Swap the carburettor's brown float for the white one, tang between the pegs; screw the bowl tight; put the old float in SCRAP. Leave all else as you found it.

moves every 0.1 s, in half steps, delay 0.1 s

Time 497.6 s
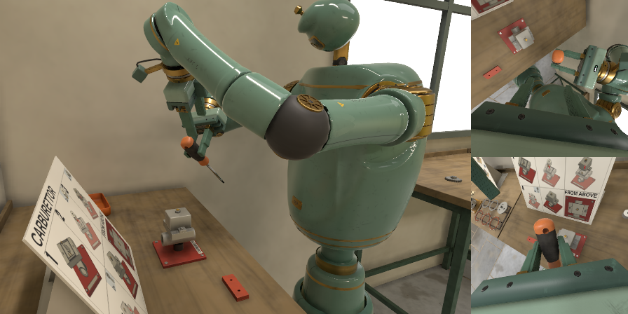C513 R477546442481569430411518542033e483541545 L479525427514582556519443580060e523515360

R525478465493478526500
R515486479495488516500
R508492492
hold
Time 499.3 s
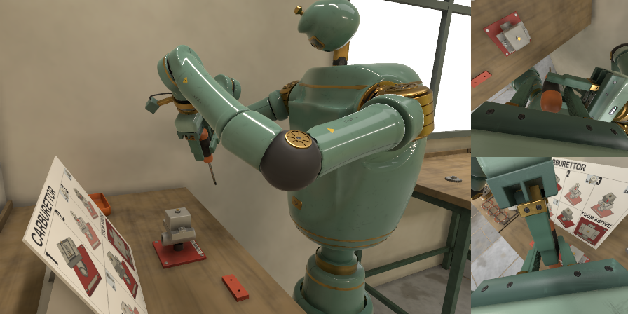C513 R482541434480561423403500525033e482544538 L482541438514582556519443580060e522528364

L502504504
hold
hold
L502500502500500500460
L502498502500500500460
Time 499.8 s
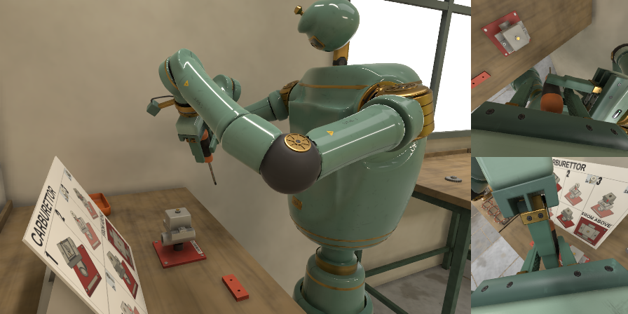C513 R482541434480561423403500525033e482544538 L482542439514582556519443579060e522530364

L500498500500500500460
L500500498500500502469
hold
hold
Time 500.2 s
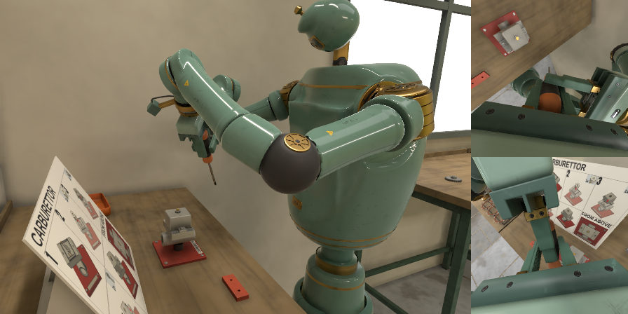C513 R482542434480561423403500525033e482544538 L482542439514582556520442579029e522530364

R502498502500500500500
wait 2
R502498502500500500515
R502498502500500500513
hold
R500498502
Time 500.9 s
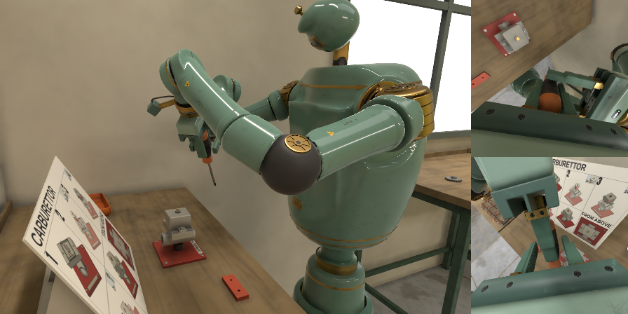C513 R482542434480561424403500525046e482544538 L482542439514582556520443579029e522530364

hold
hold
hold
R504494506
R507486516500500500509
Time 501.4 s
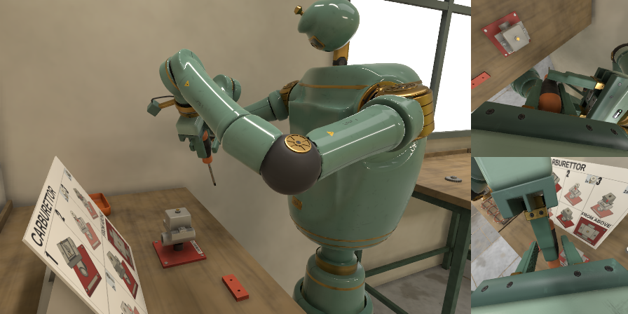C513 R482541434480561424403500525046e482543538 L482542439514582556520443579029e522530364

R507476532500500498500
R508472544502504494506
R500478552504510486500
R488490554505518478500 L500498502498502500500
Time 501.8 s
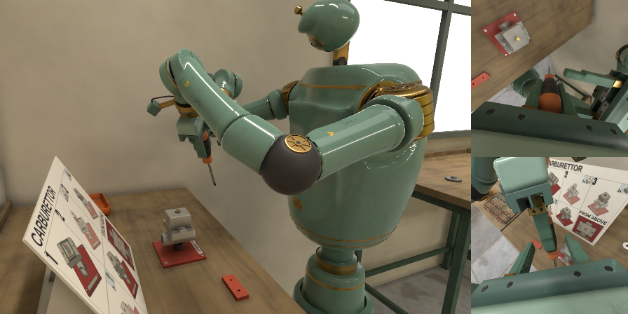C513 R484537440481562424404502526061e482539543 L482542439514582556520442579029e522530364

R476510553507530466500 L494498502496508504500
R464526551510540456505 L488498504492514510500
R458536549512544452500 L478498509485528521500
R456538550512548452500 L466498513477542529500
